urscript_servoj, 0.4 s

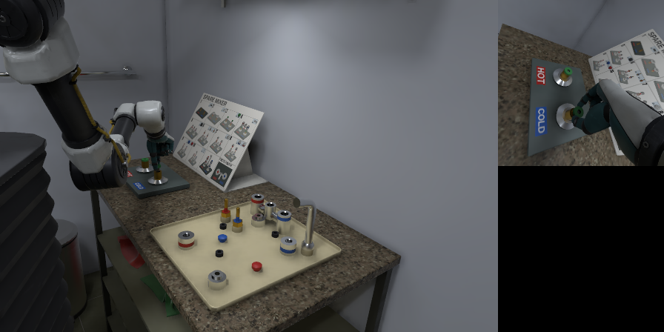R joints 20 8 83 4 -67 6, 557 -301 85, 0 0 -100, 99 -12 0, 10, tips 16 29 124, 16 63 126, 7 45 63, -11 43 56, -22 41 51. Torso joints 460. Base. Camera -567 -432 512, 92 -15 -36, -14 -99 5
servoj([0.3504, 0.1453, 1.4570, 0.0679, -1.1634, 0.1118])
rq_move(228)
set_thumb([0.016, 0.029, 0.124])
set_index([0.016, 0.063, 0.126])
set_middle([0.007, 0.045, 0.063])
set_ring([-0.011, 0.043, 0.056])
set_little([-0.022, 0.041, 0.051])
set_torso([0.460])
set_base([0.000, 0.000, 0.0000])

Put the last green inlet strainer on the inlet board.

servoj([0.3456, 0.1421, 1.4268, 0.0653, -1.1280, 0.1104])
rq_move(255)
set_thumb([0.017, 0.038, 0.122])
set_index([0.017, 0.053, 0.123])
set_ring([-0.011, 0.044, 0.055])
set_little([-0.021, 0.041, 0.051])
set_base([0.000, 0.000, 0.0006])
